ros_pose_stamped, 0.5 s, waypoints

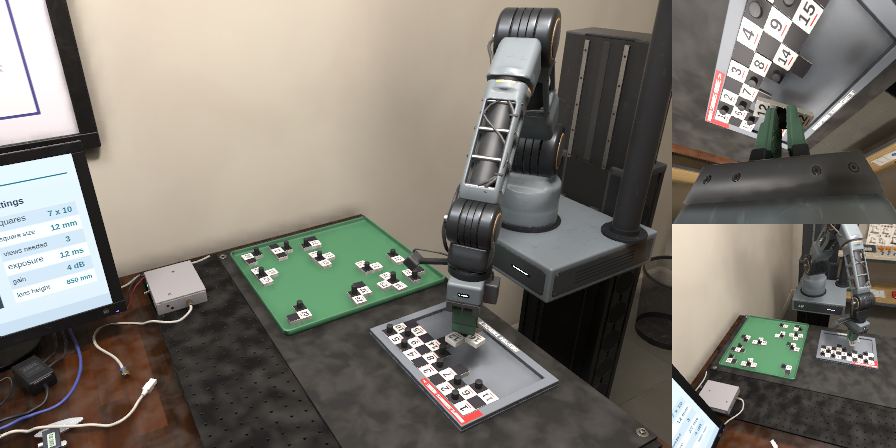R 418 235 865, 1 0 -100, -75 -66 0, 11. Base. Camera 936 817 1441, -39 -80 -45, -89 46 -4
pose: {position: {x: 0.4177, y: 0.2346, z: 0.8651}, orientation: {x: 0.910, y: -0.414, z: 0.003, w: 0.001}}
gripper: {position: 0.0107}
base: {forward: 0.0000, left: 0.0000, turn_left: 0.000}

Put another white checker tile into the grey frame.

pose: {position: {x: 0.4188, y: 0.2840, z: 0.8409}, orientation: {x: 0.869, y: -0.495, z: 0.003, w: -0.004}}
gripper: {position: 0.0000}
